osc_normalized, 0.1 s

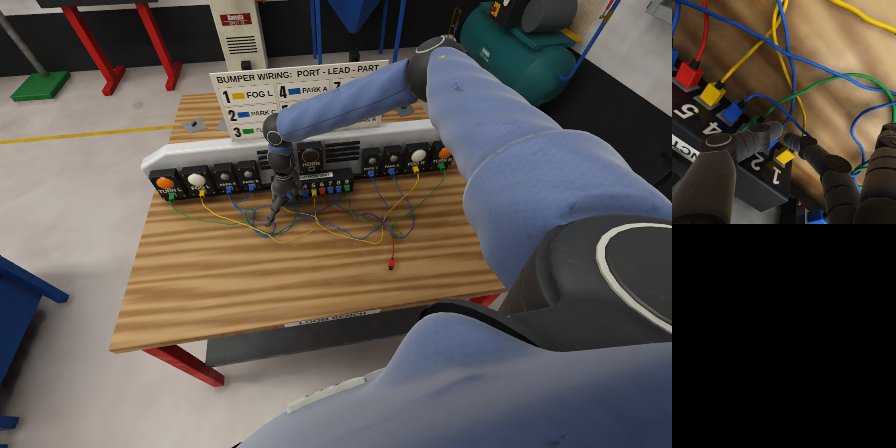R 861 -273 902, 21 -7 -98, -31 94 -14, 58, tips 0 -13 174, 15 125 157, -15 10 178. Base. Head -30 53. Camera 121 -43 1751, 52 -31 -80, -51 -86 0

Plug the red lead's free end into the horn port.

[-0.005, -0.003, 0.001, 0.000, 0.000, 0.000, 0.16, 0.000, 0.032, 0.001, 0.000, 0.000, 0.000, 0.000, 0.000, 0.000, 0.000, 0.000, 0.000, 0.000, 0.000]
